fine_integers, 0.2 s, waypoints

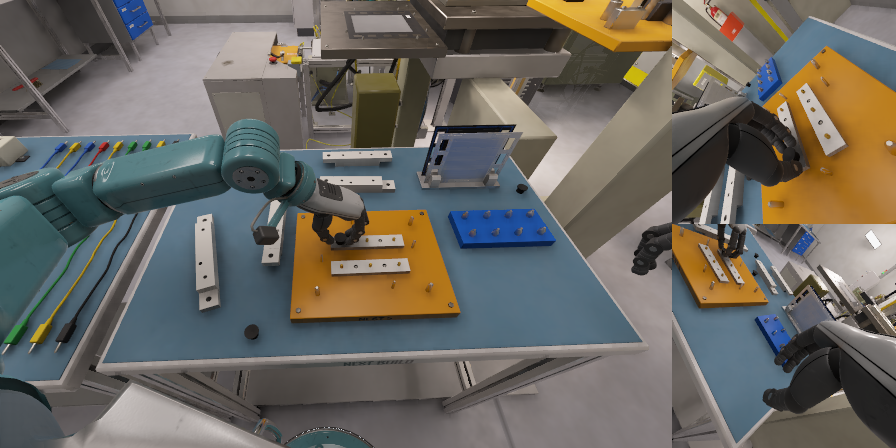R 449 -318 138, 3 2 -100, 71 71 3, 35, tips 15 22 124, 24 72 126, 6 72 125. L 455 109 47, 9 0 -100, -50 87 -5, 20, tips 15 -28 124, 24 -61 125, 7 -64 125. Base. Head 18 50. Camera 163 24 444, 61 20 -77, 31 -95 0
44851,-31773,13828,11969,28885,475,3517,1510,2189,12432,2409,7219,12564,630,7194,12523,45472,10920,4680,-7872,29544,-384,1970,1461,-2770,12424,2395,-6129,12509,660,-6351,12529,0,0,0,3131,8711

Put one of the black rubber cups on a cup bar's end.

44850,-31776,13832,11968,28884,475,3552,1512,2117,12433,2406,7249,12561,628,7200,12520,45664,10961,5452,-7872,29542,-393,2851,1465,-2479,12422,2394,-6786,12508,660,-6912,12528,0,-25,1,3128,8710
